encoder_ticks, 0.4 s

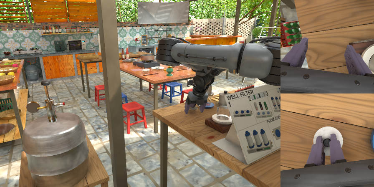R joints 90 -1 -125 51 -41 8 -54, 688 -5 859, 36 18 -92, 43 -90 0, 16. L joints 94 32 -110 105 -61 -18 -34, 527 118 906, 33 -9 -94, -25 -97 0, 80. Torso joints 412. Base. Camera -286 798 1354, 87 -38 -32, -41 -91 -3
3068,2042,630,2631,1578,2133,1439,16,3121,2407,797,3239,1356,1845,1659,80,412,0,0,2048

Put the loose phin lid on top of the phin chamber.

3095,2053,642,2656,1558,2138,1444,9,3121,2407,797,3239,1356,1846,1659,80,412,0,0,2048
